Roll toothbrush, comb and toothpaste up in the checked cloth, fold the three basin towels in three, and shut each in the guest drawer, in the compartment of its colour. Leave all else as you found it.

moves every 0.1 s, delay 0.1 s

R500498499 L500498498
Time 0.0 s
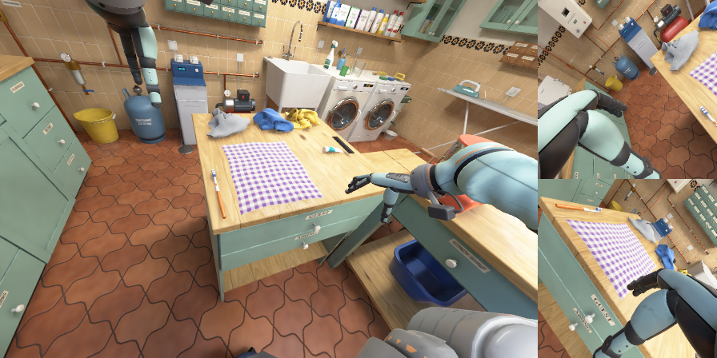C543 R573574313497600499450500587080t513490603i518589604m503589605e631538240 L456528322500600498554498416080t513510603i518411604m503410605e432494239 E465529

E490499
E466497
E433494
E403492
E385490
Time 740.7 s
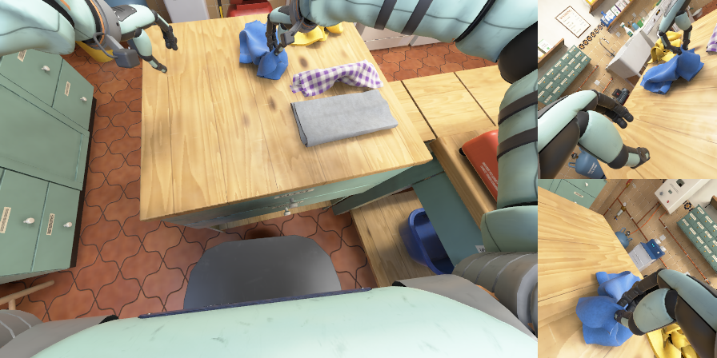C570 R509578362490599512450485585001t514535602i518550605m504548604e587531301 L448565343507597523470524408040t512487604i517435605m503435605e379526264 E494554

R488480490502504502500
R490477491503504502500e493487500 L501499499
R494475493503505501500e494485499
R496474495503505501500
R496474495503504502500
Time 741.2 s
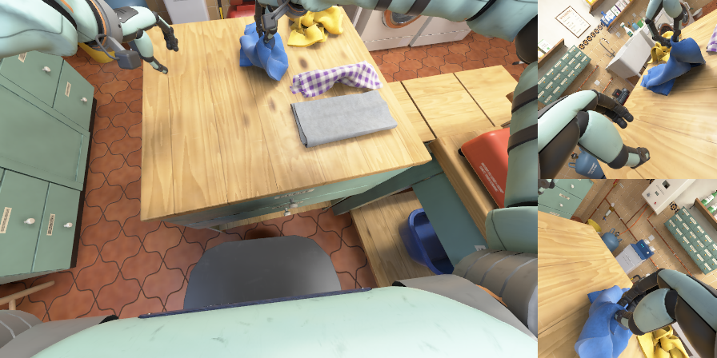C570 R503567358488598517458480589001t513535602i518550605m504548604e584524301 L448566343507597524470524408040t512487604i517435605m503435605e380527265 E494554

R496474495503504502500
R496475494503505502500
R495475494503505501500
R495474495503504501500
R497474495503503501500
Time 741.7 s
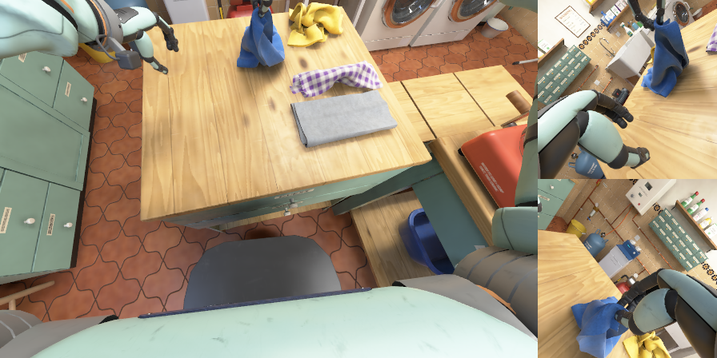C570 R500553356487596523467474591001t513535602i518550605m504548604e582517300 L448566343507597523470524408040t512487604i517435605m503435605e379527265 E494554

R500474495503503501500
R502473496503504502500
R502473497503504502500
R502473497503503501500
R502472497504503501500e496486495
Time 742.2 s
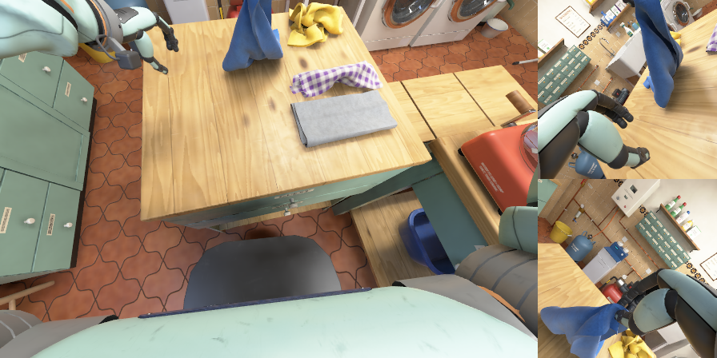C570 R499539354486595530474468591001t513536602i518550605m504548604e581511298 L448566343507597523470524408040t512487604i517435605m503435605e380527265 E494554

R500472496504504501500
R500472496503503501500 L500498499501500500500t500503500i500497500m500497500
R501471497504503501500 L495495497504504499500
R503470497504503501500 L491494495506509498500
R503468497505502501500 L489494495507511497500t500504500i500496500m500496500
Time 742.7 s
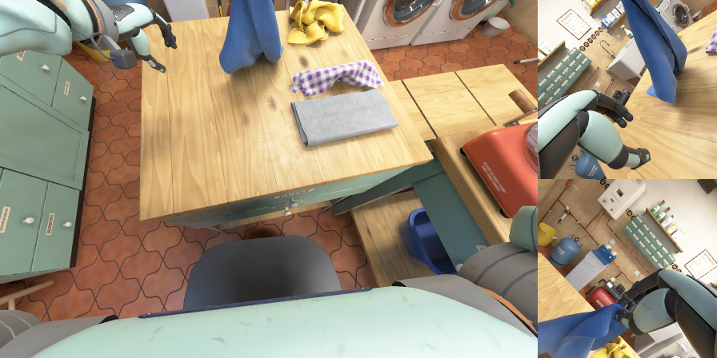C570 R499524353487592537480461590001t513536602i518550605m504548604e579502294 L447564342508596526467527409043t512489604i517433605m503433605e378526262 E494554

R503470499505502501500 L489494496507511497500i500496500
R502481500 L493495497504507498500
hold
hold
R502499499
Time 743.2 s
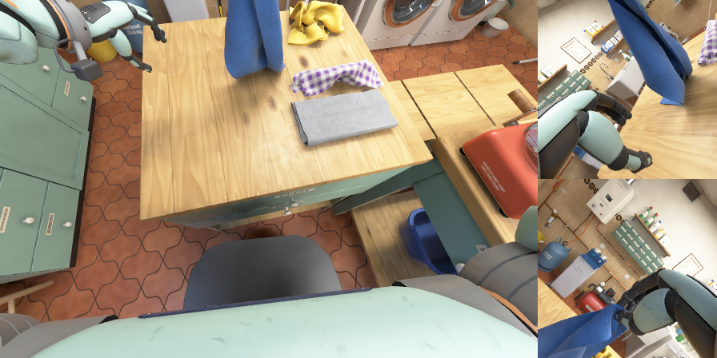C570 R500512353487590542483456588000t513536602i518550605m504548604e578499293 L443562342516593532456536418051t512492604i518429605m503429605e374527255 E494554

L501498499
hold
R501498498
L501498499
hold
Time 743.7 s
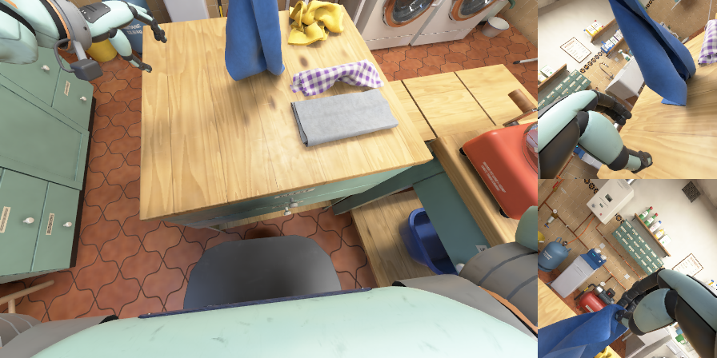C570 R500513353487590542483456588000t513536602i518550605m504548604e578499293 L443562342516593532456536418051t512493604i518428605m503429605e374527255 E494554

hold
hold
hold
B492500504
B478501512
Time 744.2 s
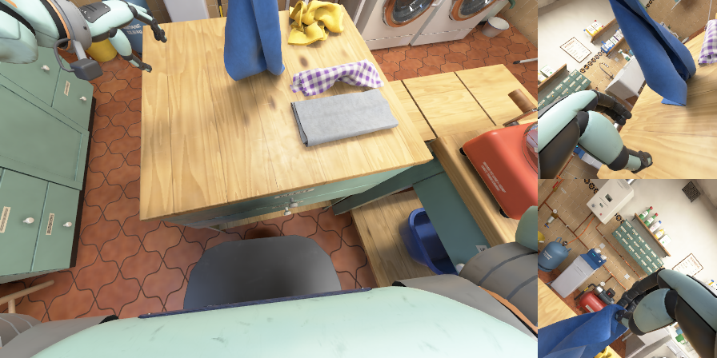C570 R500513353487590542483456588000t513536602i518550605m504548604e578499292 L443562342516593532456536418051t512493604i518428605m503429605e374527255 E494554

R501495493 B464501520
R500492489 B454501525
L501495493 B449501528
B449501528
B456501524
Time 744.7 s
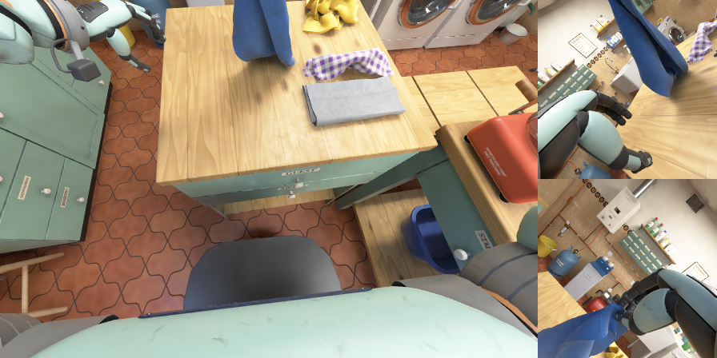C570 R500512352487589543483455588000t513536602i518550605m504548604e579498292 L443562341516593533456536418051t512493604i518428605m503429605e374526255 E494554

B469501517
B485501509
hold
hold
hold
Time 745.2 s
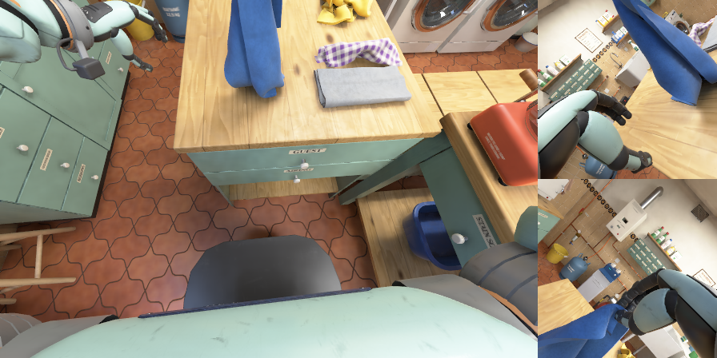C570 R500513354487590542483456588001t513536602i518550605m504548604e578499294 L443562343516593532456536418051t512493604i518428605m503429605e374527257 E494554

hold
hold
hold
hold
hold
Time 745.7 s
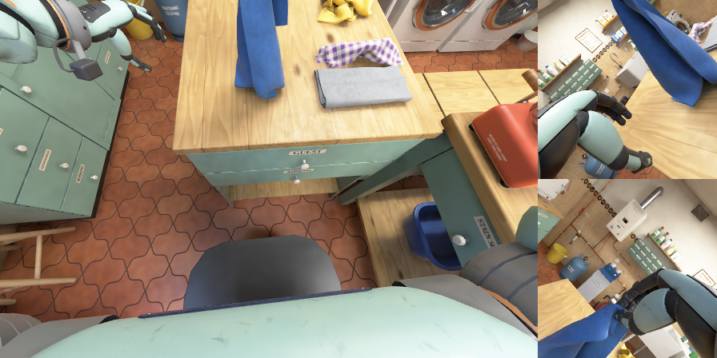C570 R500512353487590543483456588001t513536602i518550605m504548604e578499293 L443562342516593532456536418051t512493604i518428605m503429605e374527255 E494554

hold
hold
hold
hold
hold
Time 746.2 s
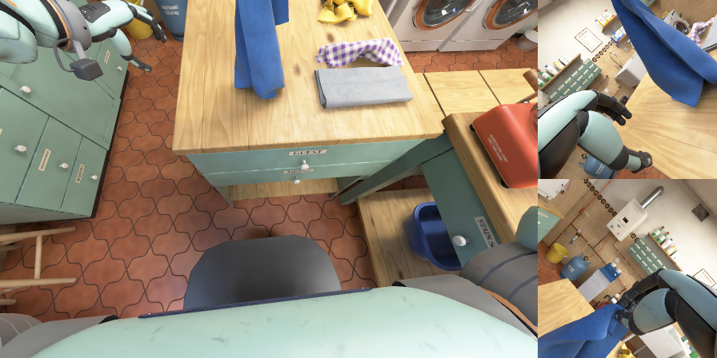C570 R500512353487590542483456588001t513536602i518550605m504548604e578498292 L443562342516593532456536418051t512493604i518428605m503429605e374526255 E494554

hold
hold
hold
hold
hold
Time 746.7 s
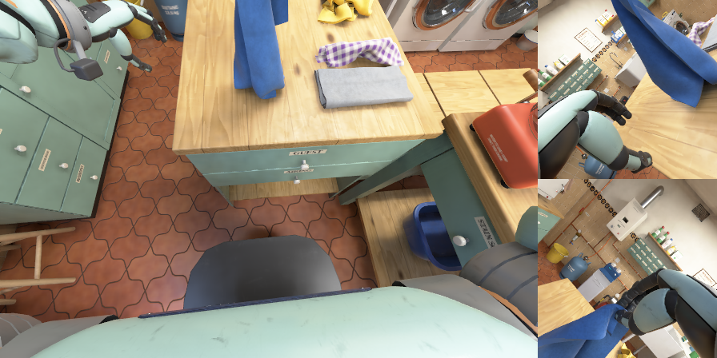C570 R500512353487590542483456588001t513536602i518550605m504548604e578499292 L443562342516593532456536418051t512493604i518428605m503429605e374526255 E494554

hold
hold
hold
hold
E502486
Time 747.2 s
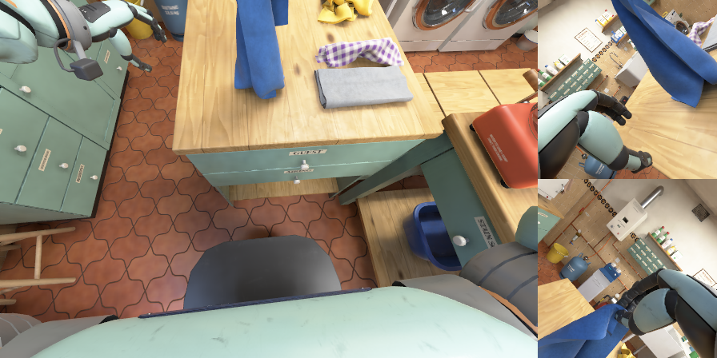C570 R500512353487590542483456588001t513536602i518550605m504548604e578499292 L443562342516593532456536418051t512493604i518428605m503429605e374526255 E494554

E506461
E509435
E510425
E508439
hold
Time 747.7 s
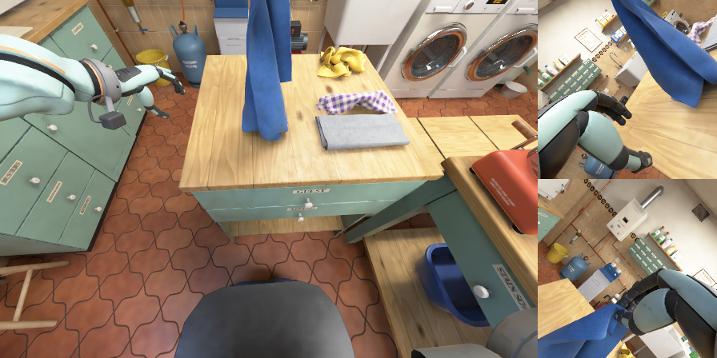C557 R504516349488590543486456589001t513536602i518550605m504548604e580502286 L446566339517593532454536419051t512493604i518428605m503429605e375530254 E496541

hold
hold
hold
hold
hold
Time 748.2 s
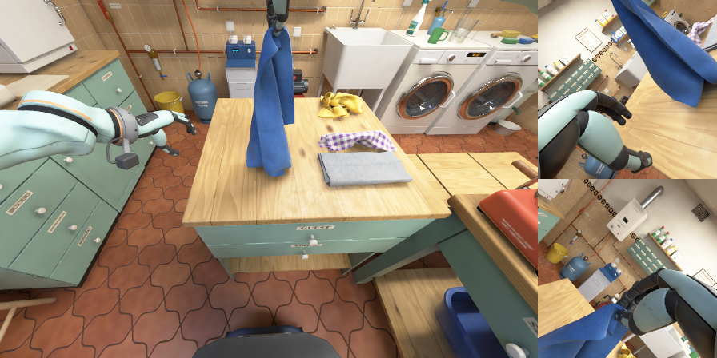C550 R505519347489590543487456589001t513536602i518550605m504548604e581505283 L448569338518593531453536420051t512493604i518428605m503429605e375533254 E497534

hold
hold
hold
hold
hold
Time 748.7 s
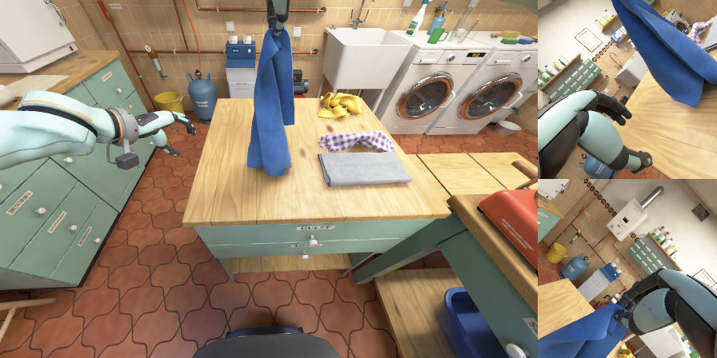C550 R505519347489590543487456589001t513536602i518550605m504548604e581505283 L448569338518593531453536420051t512493604i518428605m503429605e375533254 E497534

hold
hold
R502496493500496499500 L500498496500502500500
R503494486500491498500 L499496493500505500500
R504493484500490498500 L499495492500506500500
R505492484499490498500 L499496492500506500500
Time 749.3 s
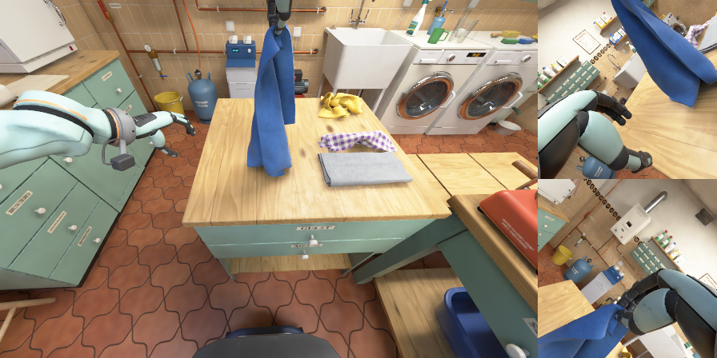C550 R506518344488590542480456588001t513536602i518550605m504548604e584505282 L447568337519593531450536421051t512493604i518428605m503429605e375532253 E497534

R505493484499489497500 L499496493500506501500
R504493485499489497500 L499495494500505501500
R504493486499490498500 L499495493500505500500
R503493486499490498500 L498496493500506500500
R503493486499490497500 L498495492500506500500
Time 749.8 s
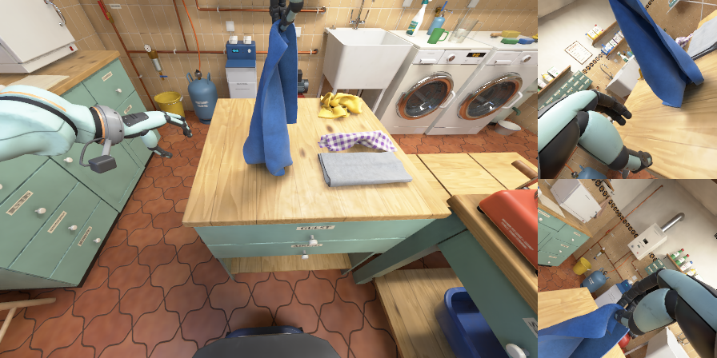C550 R508515336484591538461459582001t514536602i518550605m504548604e590506279 L446566334521593529441536427051t512493604i518428605m503429605e373531249 E497534

R503494485500490497500 L498495492500506500500m500499500
R503495483500489497500 L499495490500506500500
R503495483500488497500 L500495489500507500500t500501500
R503495483500487497500 L501495488500507500500
R504496483500487497500 L501494488500507500500i500499500
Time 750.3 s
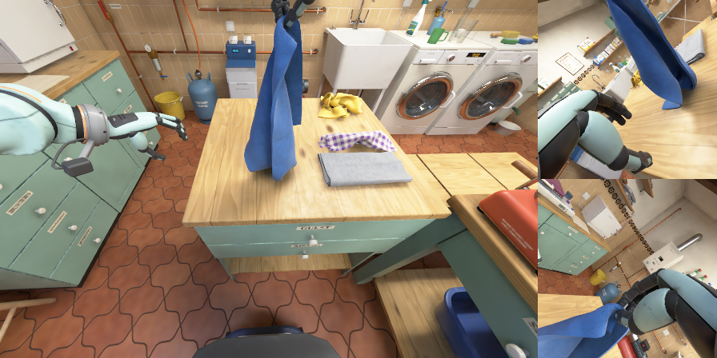C550 R510512329482592535443461572001t514536602i518550605m504548604e594507277 L446565329525593526433536435052t512493604i518428605m503428605e372530246 E497534

R504495483500488497500 L501494488500507500500
R504494482500488497500 L500494488499508500500m500499500
R503494482501487497500 L499494488499508500500
R502494482501487497500 L499494489500507500500
R503497482501488497500 L502494490500507500500
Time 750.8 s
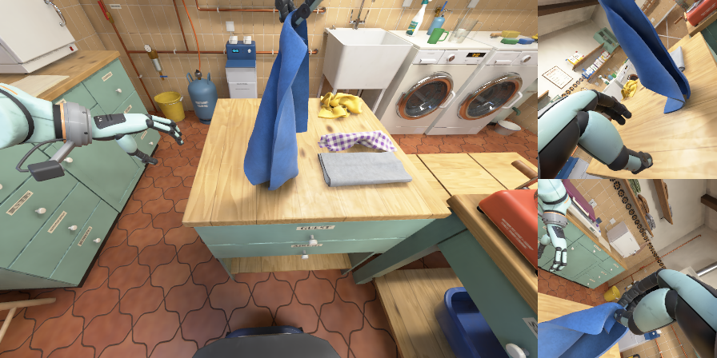C550 R511510320480593531425465555001t515536602i518550605m504548604e598509276 L446562323528593522424536445053t512493604i518428605m503428605e371530242 E497534

R503499482501488497500 L504495490500507500500t500501500i500499500
R504500483501488497500 L505495491500507499500
R504499483502488497500 L505495492500507500500m500499500
R503500483502488497500 L505495492500507500500
R503500483501488497500 L505495491500507500500
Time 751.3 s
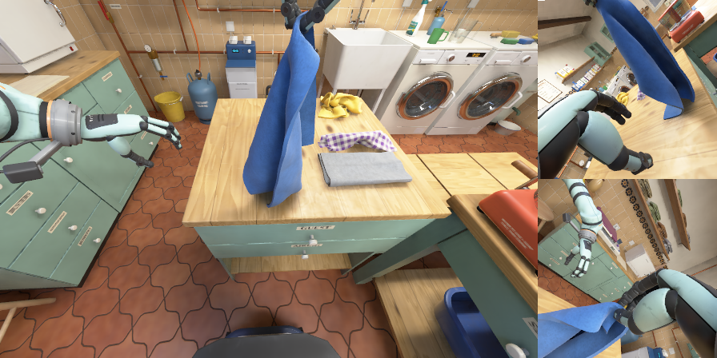C550 R513510311478593529412468535000t515536602i518550605m504547604e601511275 L448560319531593519418536456054t512494604i518427605m503427605e370530241 E497534

R503500482501488497500 L505494491500506500500
R504500482502488497500 L505493491500506500500
R505501482502487498500 L507494492499507500500
R504502482502488498500 L509496494499506500500
R504503482502488498500e504504498 L509498496500505500500
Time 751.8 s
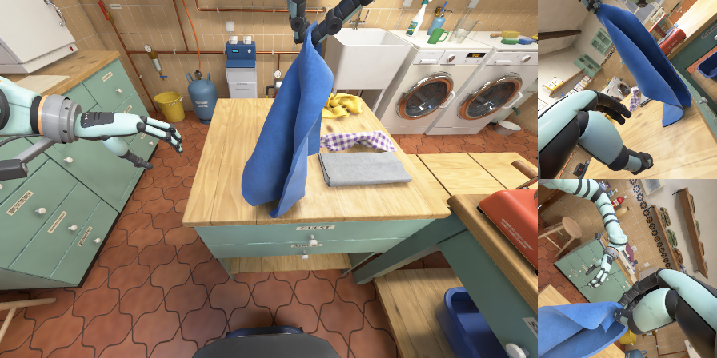C550 R515510302476593527405472512000t516536602i518550605m504547604e604514274 L451557314533593514413536467055t512494604i518427605m503427605e371530243 E497534

R503503481502488498500 L509498496500506500500e503500509
R503502481503488498500 L509497496500506500500e503499509
R503501481503488498500 L508497496501505500500
R503503481502488498500 L508498495500505500500
R503503483502488498500 L508497496500505500500
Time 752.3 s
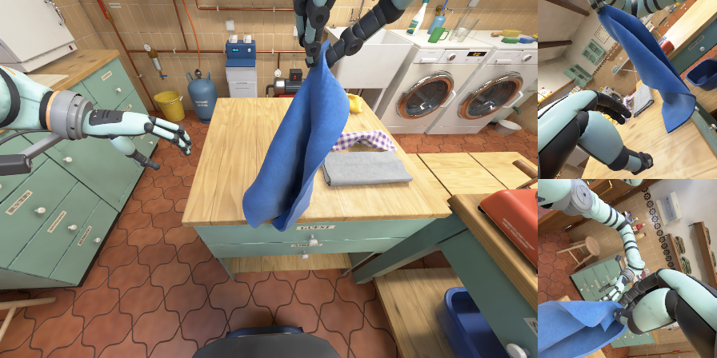C550 R516512293474593527404476489000t516536602i518550605m504547604e606515273 L456556312534593511410536476055t512494604i518427605m503427605e372530246 E497534

R502501490501493499500 L505497498500503500500
R501499496
hold
L500499498
hold
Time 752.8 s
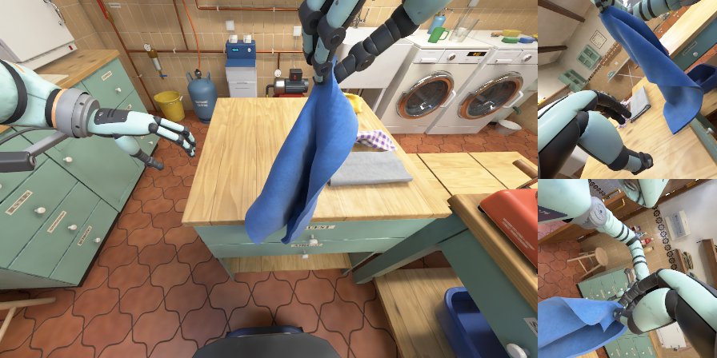C550 R517513289473593526405478478000t516536602i518551605m504547604e606516273 L458556311535593509409536480055t512494604i518427605m503427605e373531248 E497534

hold
R500499499
R500500499 L500499499
hold
L501499499
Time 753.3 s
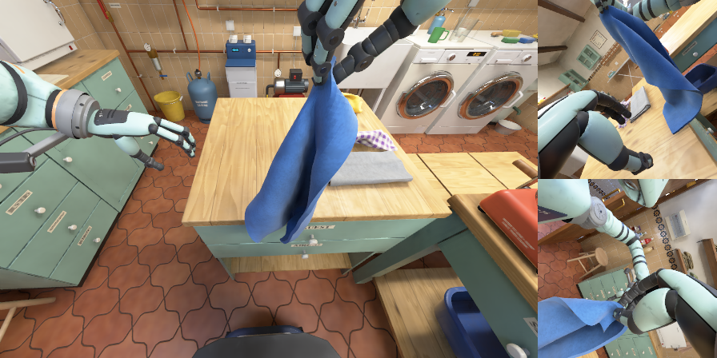C550 R516513289473593525405478478000t516536602i518551605m504547604e606516273 L458556311535593509409536480055t512494604i518427605m503427605e373531248 E497534

hold
hold
hold
hold
hold
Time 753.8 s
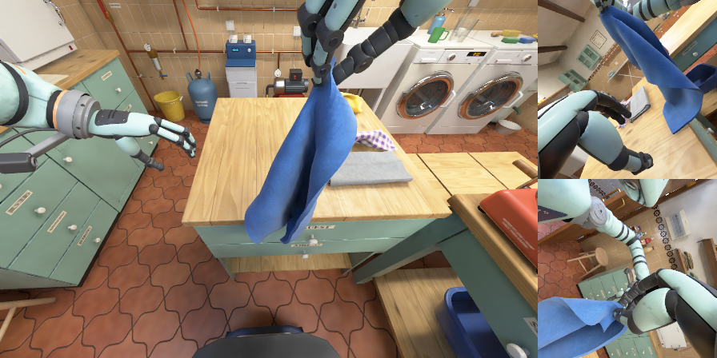C550 R516513289473593525405478478000t516536602i518551605m504547604e606516273 L458556311535593509409536480055t512494604i518427605m503427605e373531248 E497534

hold
hold
hold
hold
hold
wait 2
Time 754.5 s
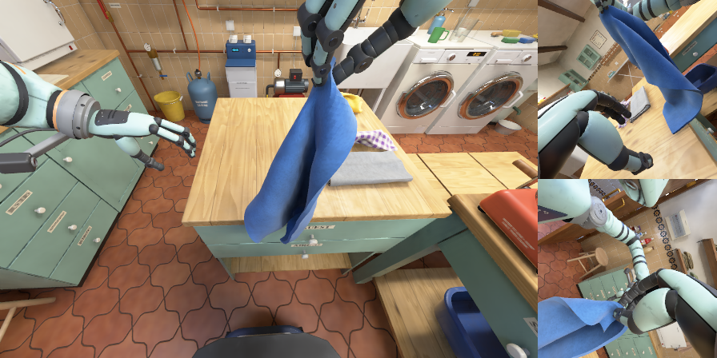C550 R516513289473593525405478478000t516536602i518551605m504547604e606516273 L458556311535593509409536480055t512494604i518427605m503427605e373531248 E497534

hold
hold
hold
R502499499 L510506503499494503500t501499500i500501500m500501500
R504499499 L519513507498488505500t501498500i500503500m500503500
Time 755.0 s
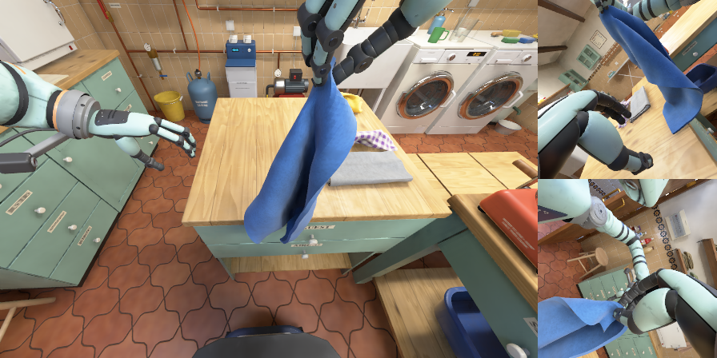C550 R516513289473593525405478478000t516536602i518551605m504547604e606516273 L458556311535593509409536480055t512494604i518427605m503427605e373531248 E497534

R505500500 L522514507497486506500t501495500m500501500
R505500499 L523514506497486506500t500497500m500502500
R505500499 L523515506498486506500t500496500i500503500
R504501499 L523515506498486507500t500491500i500506500m500504500
R504501499 L523514507498486507500t500499500i500503500
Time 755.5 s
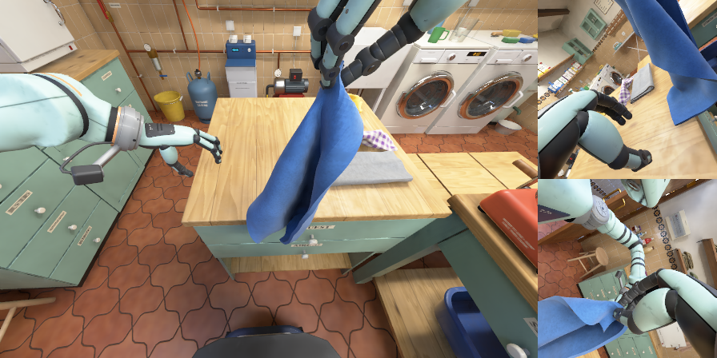C550 R518514289473593526405478478000t516536602i518551605m504547604e608517272 L468565315522597510413524456048t513490604i518430605m503429605e378529258 E497534

R504500499 L522514507498486506500t500494500i500504500
R505501500 L520515504498486504500t500502500i500501500
R506501500 L520515501498487503500t500497500i500502500
R505501500 L519515500498488503500t500491499i500506500m500503500
R505502500 L518516500498488503500t500499500i500502500m500505500
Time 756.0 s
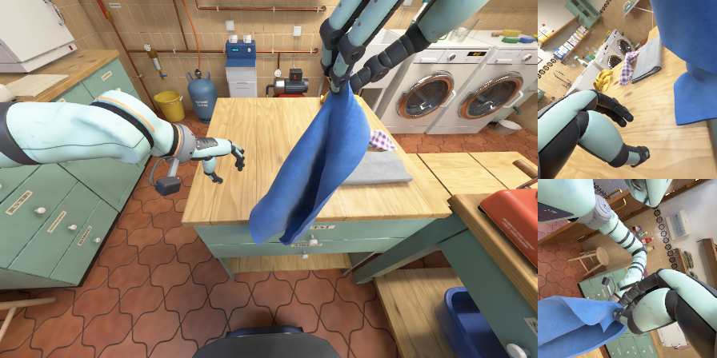C550 R521515289473593526405478478000t516536602i518551605m504547604e610518270 L479575318509599509425513435040t513486604i518435605m503432605e389527271 E497534

R505502500 L518517500498488503500t500496500i500503500m500502500
R505501500 L519517500498488502500t500502500m500501500
R506501499 L518517500498488502500t500500501e528503520
R505501499 L517516499498489502500t500495500i500504500m500502500
R503500499 L513514497498492502500t500501500i501500500m500501500
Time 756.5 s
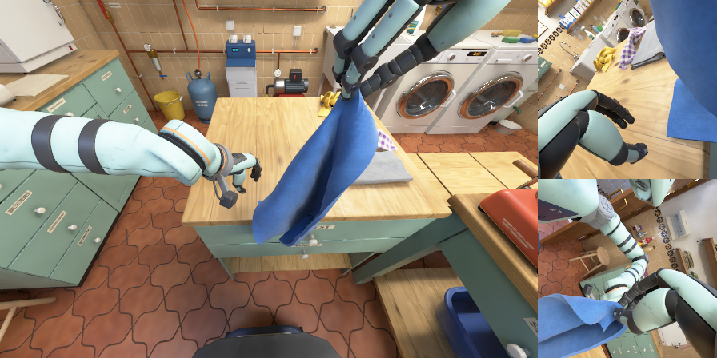C550 R524517290473593525405478478000t516536602i518551605m504547604e612520268 L488585318502600505442506419032t513482604i518439605m503435605e403528282 E497534

L509511497498494502500t500496499i500503500m500502500
L507509497498495501500t500503500i500499500m500503500
L506510497498496501500t500502500m500502500
L507511497498496501500m500502500
L508510497498496501500t500501500
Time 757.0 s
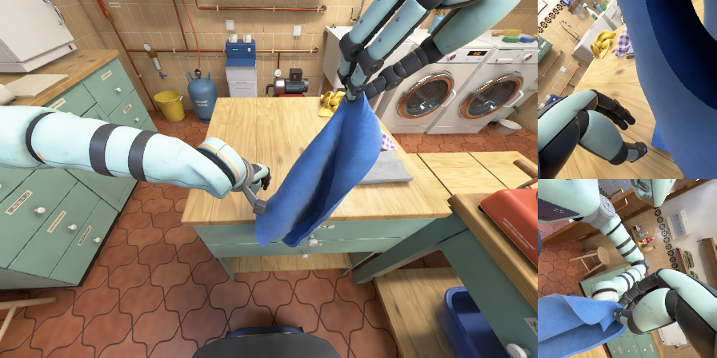C550 R525517290473593526405478478000t516536602i518551605m504547604e613520268 L494592316499600501452500412029t513481604i518440605m503438605e412530288 E497534

L505506497
L501501498500499500500
hold
hold
hold
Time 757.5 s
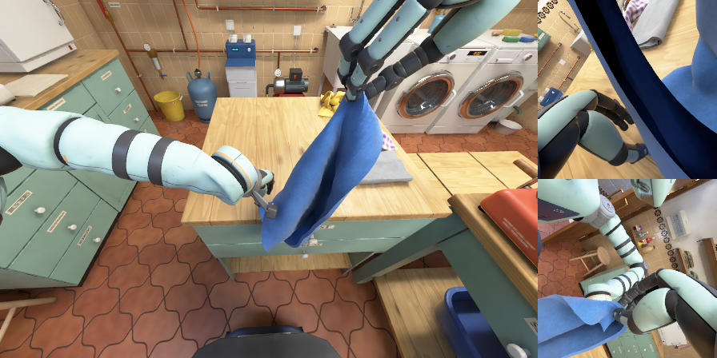C550 R525517290473593526405478478000t516536602i518551605m504547604e613520268 L496596315498600499456498410030t513482604i518440605m503439605e416532289 E497534

L499498499
R498498499
L499498499
hold
hold
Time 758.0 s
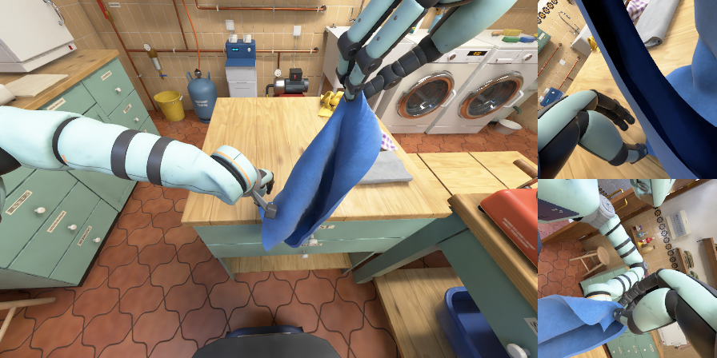C550 R525517290473593525405478478000t516536602i518551605m504547604e612520268 L496596316498600499456498410030t513482604i518440605m503439605e416532289 E497534

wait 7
L500500497500494500500
L501501495500488500500
L503502494501487500500
L503502494501487500500
L503502495500486500500
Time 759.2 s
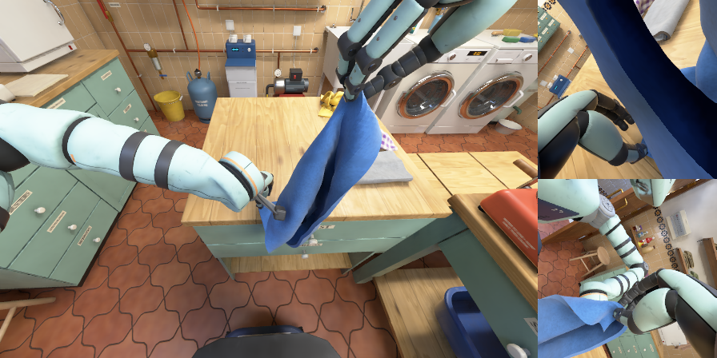C550 R525517290473593525405478478000t516536602i518551605m504547604e612520268 L496597314498600499469498405030t513482604i518440605m503439605e420531290 E497534

L502503496500487500500
L501504497500493500500
L500505498
L500505498
L500505498
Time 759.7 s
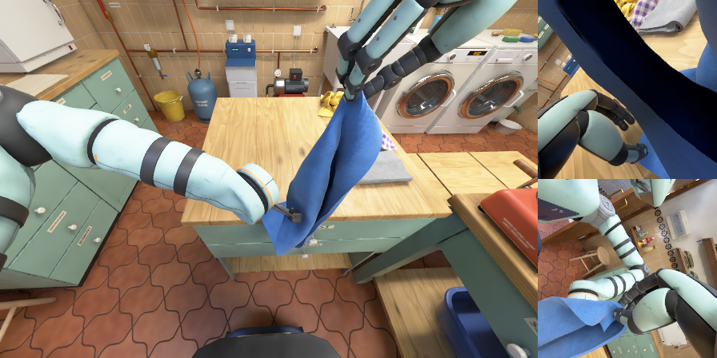C550 R524517290473593525405478478000t516536602i518551605m504547604e612520268 L497599312498600499486498401030t513482604i518440605m503439605e426530292 E497534

L500502498
hold
hold
hold
Lt501502501
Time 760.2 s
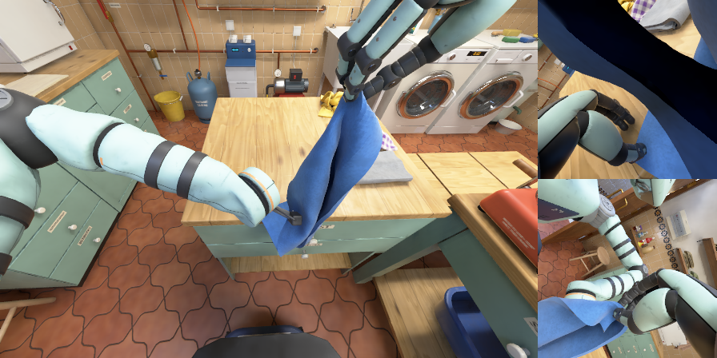C550 R525517290473593526405478478000t516536602i518551605m504547604e612520268 L497601312498600498486498401029t512481604i518440605m503439605e427531292 E497534

Lt501499501i500502500m500502500
Lt501498500m500501500
Lt501492499i500506499m500503500
Lt501498500i500501500m500500501
Lt501493499i500504499m500502500
Lt500500501i500500501
Lt501498500i500501500
Lt501491498i500505499m500504499
Lt500497500i500503500m500505500
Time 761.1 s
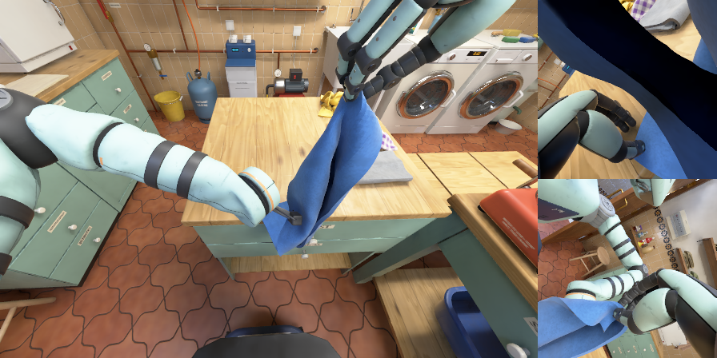C550 R525517290473593526405478478000t516536602i518551605m504547604e612520268 L497601312498600498486498401021t512477604i518444605m503442605e427531292 E497534

Lt500497500i500502500m500501500
Lt500502501i500499501m500500501
Lt500499500i500501500m500501500
Lt501493498i500505498m500503499
Lt500499501i500503500m500504500
Lt500497500i500502500m500501500
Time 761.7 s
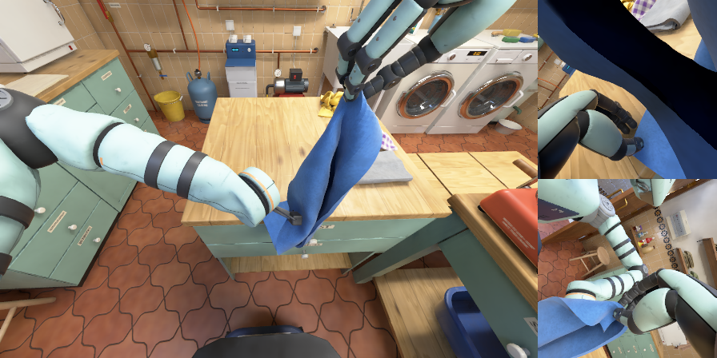C550 R524517290473593526405478478000t516536602i518551605m504547604e612520268 L497601312498600498486498401013t513473604i518448605m503446605e427531292 E497534

Lt501492498i500505499m500503499
Lt502484494i499511496m500506498
hold
hold
Li500506498m500502499
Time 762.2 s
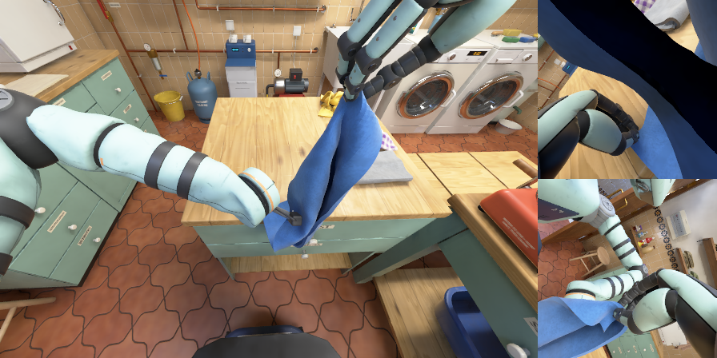C550 R525517290473593525405478478000t516536602i518551605m504547604e612520268 L497601311498600498486498401000t514461601i517456603m503452603e427531292 E497534

Lm500502500
Lt501493498i500507498
Lm500502500
Lt501493497i500508497
Lt502492497m500503499
hold
Li499508497
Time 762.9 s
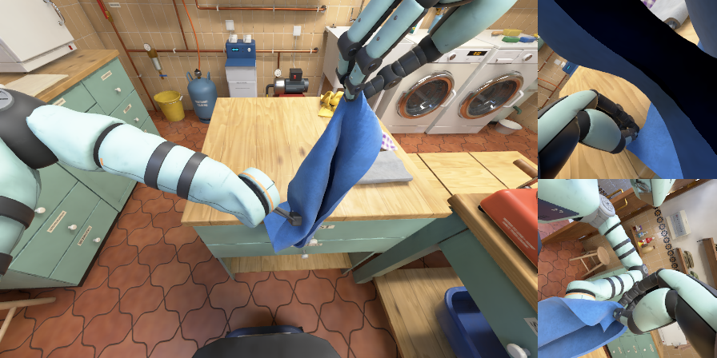C550 R525517290473593526405478478000t516536602i518551605m504547604e612520268 L497601311498600499486498401000t513459601i518457604m503456603e427531292 E497534

Lt502492496
hold
L500497499t501495498i499507498
L500494499t501497499i499505498m500501500
L500492499501500500500t501499500i499504499m500500501
L500494498503501500500t501504501i499499499m500497501
